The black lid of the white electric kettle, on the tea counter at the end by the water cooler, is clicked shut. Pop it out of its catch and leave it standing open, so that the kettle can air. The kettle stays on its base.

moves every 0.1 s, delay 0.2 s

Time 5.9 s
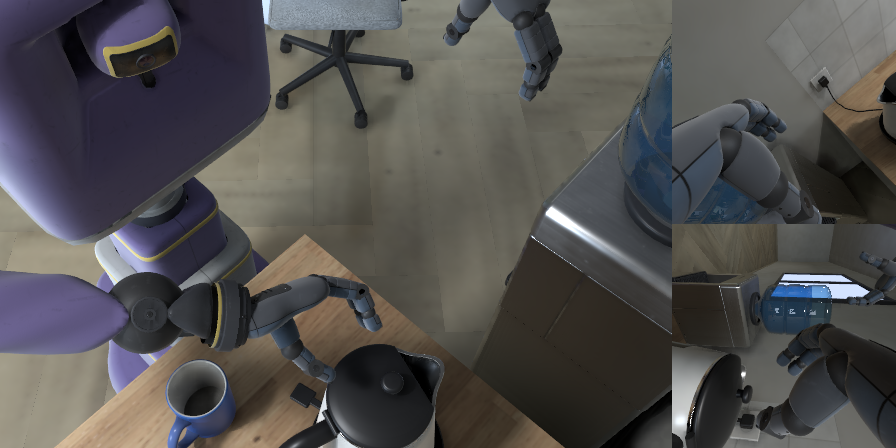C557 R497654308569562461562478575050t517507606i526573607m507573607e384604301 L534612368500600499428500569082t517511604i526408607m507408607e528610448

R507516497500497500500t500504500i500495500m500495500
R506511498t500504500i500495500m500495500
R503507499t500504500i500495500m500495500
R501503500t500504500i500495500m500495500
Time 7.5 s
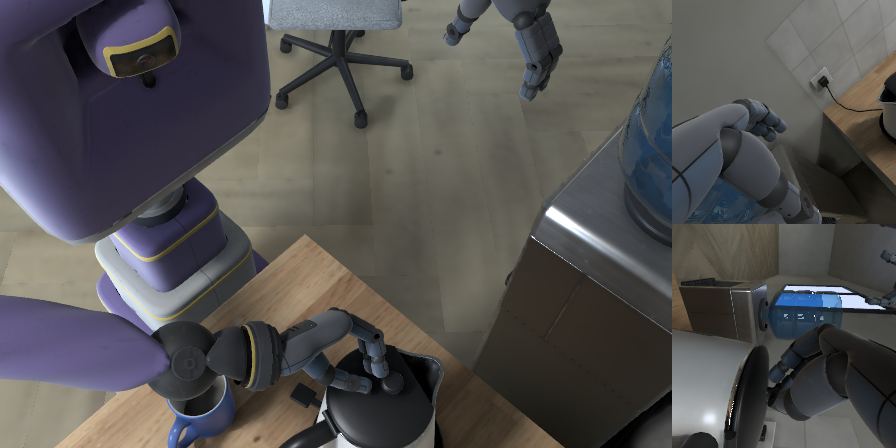C557 R503665305571562467556478579004t517528606i526548607m507548607e393609303 L534612368500600499428500569082t517511604i526408607m507408607e528610448

R502486495511503501500t500504500
R504483492513504502500t501505498i500496498m500498499
R506481490515505503500t501510496i500493496m500496498
R507481487517506504500t502515494i500490494m500494497
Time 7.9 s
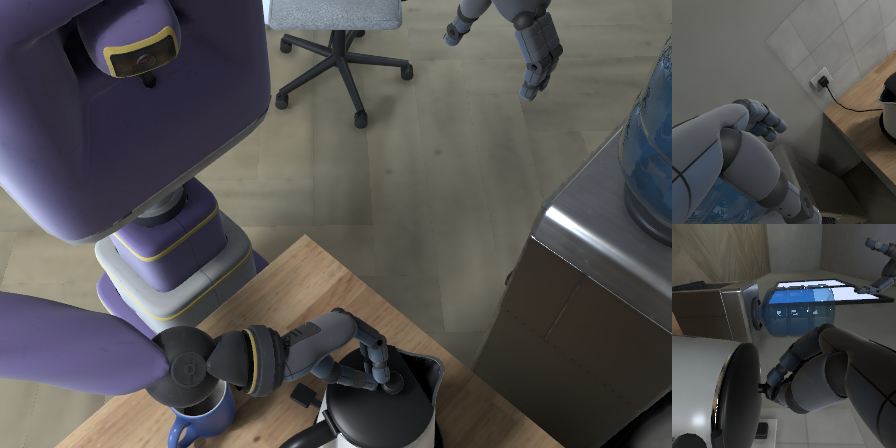C557 R504661304569566472559470575000t517533606i526544607m507544607e395605304 L534612368500600499428500569082t517511604i526408607m507408607e528610448

R508484485517507505500t501509497i500494497m500497499
R510486483516508506500t500502500i500499500m500499500
R510489482515508507500m500499500
R510491482514508507500t500502499i500498499m500499500
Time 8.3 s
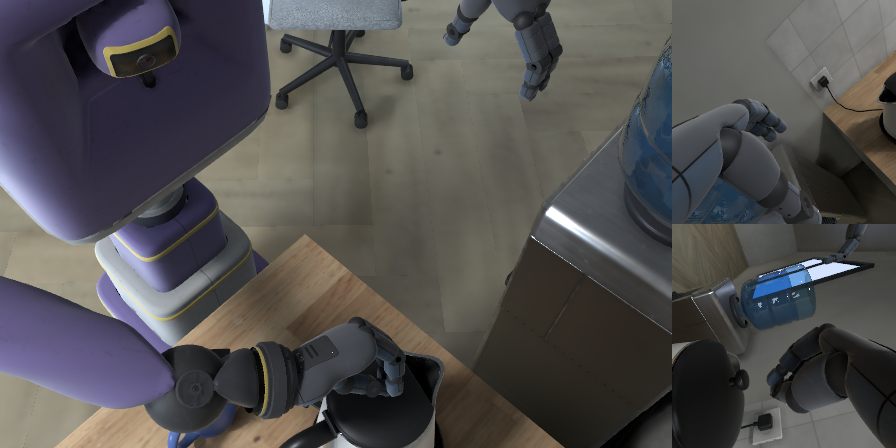C557 R507654298563576483567457560000t517536605i526543606m507543606e401598308 L534612368500600499428500569082t517511604i526408607m507408607e528610448

R509494484512508507500i500498499m500499499
R507496486511507507500
R505498489508505505500
R503499493506504504500
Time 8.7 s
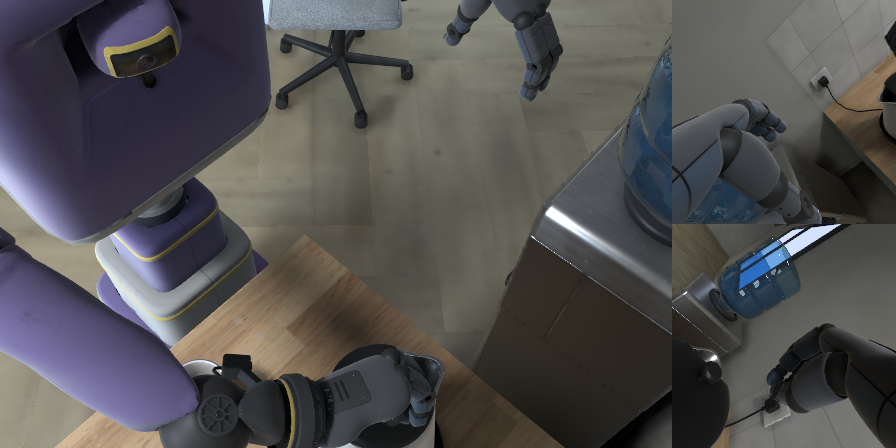C557 R512651290553585493578454542000t517535605i526543606m507543606e412598314 L534612368500600499428500569082t517511604i526408607m507408607e528610448

R501499496
R499499499502501501500
hold
hold
